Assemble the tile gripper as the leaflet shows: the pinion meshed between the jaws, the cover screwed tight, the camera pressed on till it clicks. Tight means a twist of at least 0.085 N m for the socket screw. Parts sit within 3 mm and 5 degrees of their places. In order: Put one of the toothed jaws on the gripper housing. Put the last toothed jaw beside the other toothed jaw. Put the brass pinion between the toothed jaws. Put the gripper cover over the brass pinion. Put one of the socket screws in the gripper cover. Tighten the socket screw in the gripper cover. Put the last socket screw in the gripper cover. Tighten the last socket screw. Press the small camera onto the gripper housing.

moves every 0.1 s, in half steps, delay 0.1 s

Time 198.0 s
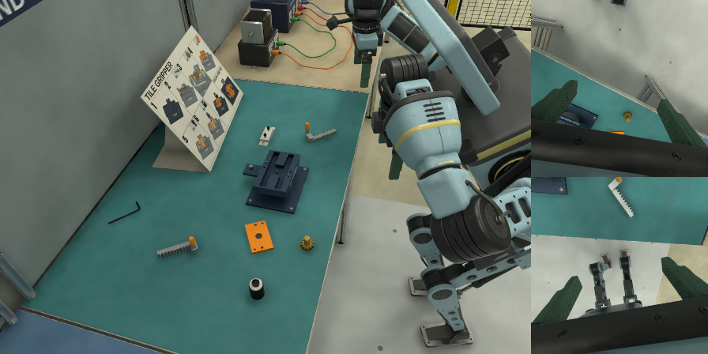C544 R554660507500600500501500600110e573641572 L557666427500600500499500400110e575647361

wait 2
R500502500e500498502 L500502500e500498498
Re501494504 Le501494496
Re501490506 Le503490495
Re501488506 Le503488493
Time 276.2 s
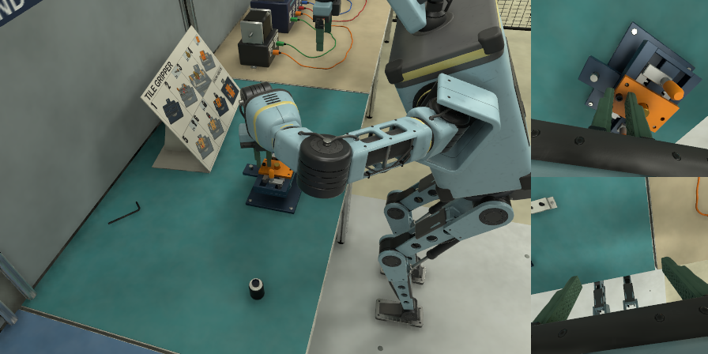C544 R534660558500600500530500595110e575626620 L484701465500600500599500511017e517639396

L500500500500496500500
hold
L500500500500500500483
hold
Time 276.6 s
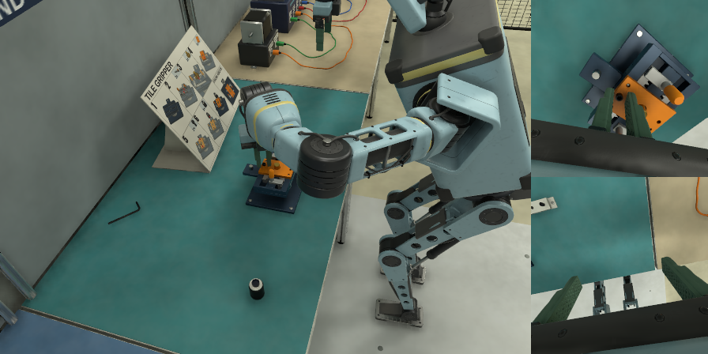C544 R534660558500600500530500595110e575626620 L484701465500600499599500512010e517639396

hold
hold
L502500500500508500500
L500500500500548500500
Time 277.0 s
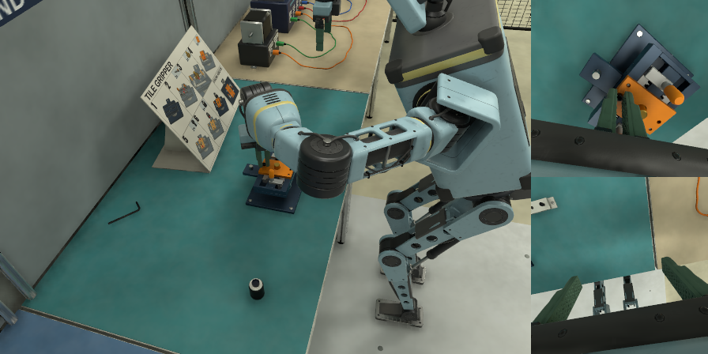C544 R534660558500600500530500595110e575626620 L484701465500600500600500505009e517639396

L500500500500588500500e500504498
L500500500500606500500e500502500
L500500500500610500500e500502500
L502500500500612498500e500506498
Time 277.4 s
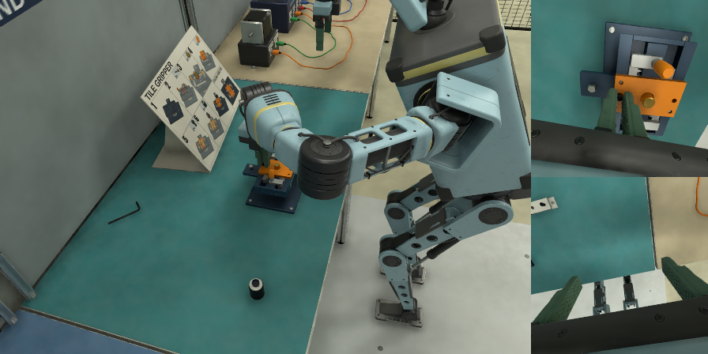C544 R534660558500600500530500595110e575626621 L484701465499600500581500441009e517640396

L502500500500612498500e500504498
L502500500500612500500e500504500
L500500500500610500500e500504500
L500502500500610500500e498506500
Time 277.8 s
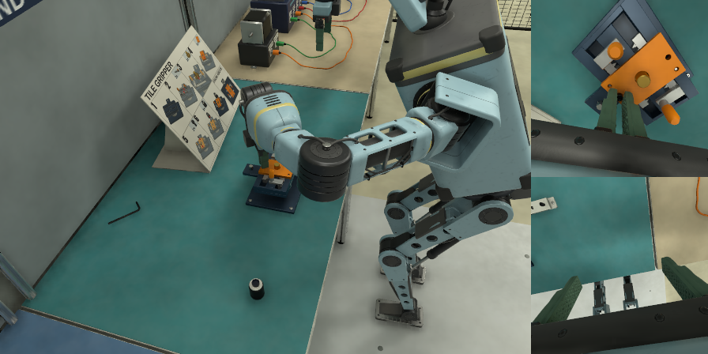C544 R534660558500600500530500595110e575626621 L484701465500600500500500400009e517641395

L500502500498612500500e498504500
L500502500498612500500e498504500
L502502500500612498500e500504500
L502500500500610498500e500504500
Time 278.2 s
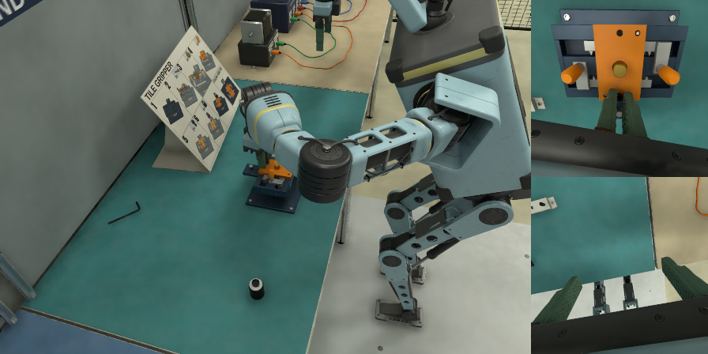C544 R534660558500600500530500595110e575626621 L485701465500600500426500433009e517642395

L500500500500610500500e500504500
L500500500500612500500e500504500
L500500500500612500500e498504502
L500500500500612500500e500504498
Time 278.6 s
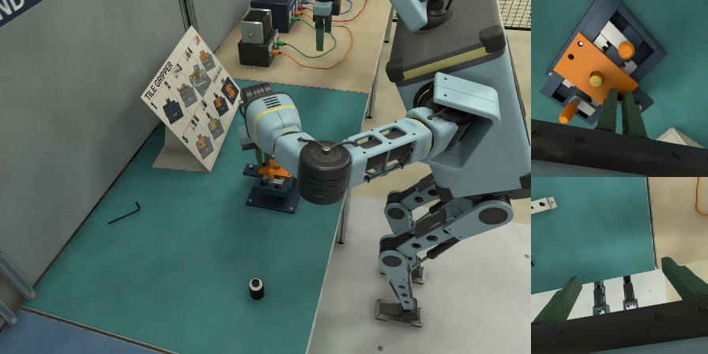C544 R534660558500600500530500595110e575625621 L485701465500600500401500510009e517642395

L502500500500610500500e500504500
L502500500498610500500e500504500
L502500500500612500500e500504500
L502500500500612500500e500502500
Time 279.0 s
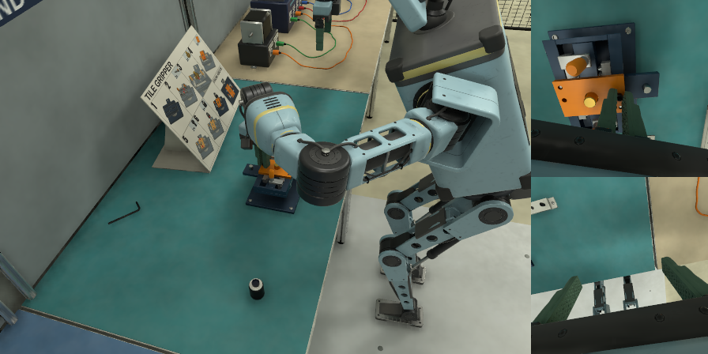C544 R534660558500600500530500595110e575625621 L484701465500600500433500574009e517643395

L502500500500612500500e500502500
L502500500500612500500
L502500500500610500500
L502500500498610500500
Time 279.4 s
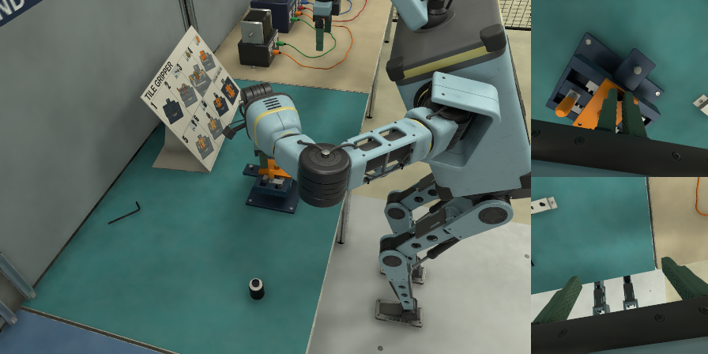C544 R534660558500600500530500595110e575625621 L484701465500600500510500600009e517644395

L502500500498612500500e498500502
L502500500500612498500e500498500
L502500500500604498500
L502500500500566500500
